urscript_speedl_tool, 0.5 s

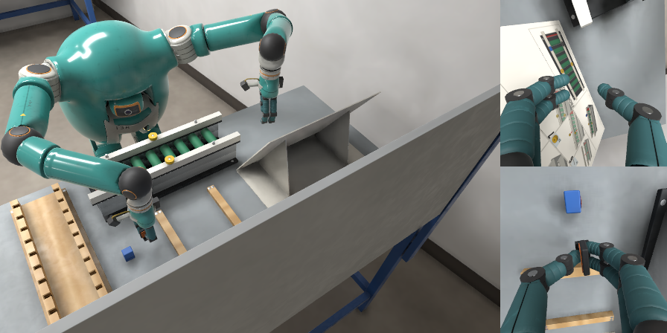R -234 918 564, -6 99 8, -56 -10 82, 3, tips 0 -10 144, 12 9 146, -12 10 146. L 88 800 930, 0 100 0, -17 0 99, 36, tips 0 27 146, 12 -26 146, -12 -26 146. Base. Camera 984, 4 75 66, 100 -5 0

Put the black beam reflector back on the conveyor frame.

speedl(in_tool([-0.001, 0.207, -0.131, 0.00, 0.00, 0.00]), a=5) # right
rq_move(255) # right
set_thumb([0.000, 0.000, 0.000]) # right
set_index([0.000, 0.000, 0.000]) # right
set_middle([0.000, 0.000, 0.000]) # right
speedl(in_tool([0.000, 0.000, 0.000, 0.00, 0.00, 0.00]), a=5) # left
rq_move(181) # left
set_thumb([0.000, 0.000, 0.000]) # left
set_index([0.000, 0.000, 0.000]) # left
set_middle([0.000, 0.000, 0.000]) # left
set_base([0.000, 0.000, 0.000])
